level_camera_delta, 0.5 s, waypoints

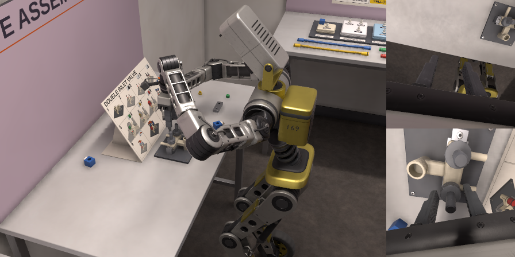R -98 1119 1550, 0 100 0, -100 0 -4, 44. L -94 866 1267, 0 100 0, 34 0 94, 44. Base. Camera 1190, -1 58 81, 100 2 0

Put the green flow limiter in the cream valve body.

R524475537500513500500 L500500500499501500500 B500500500
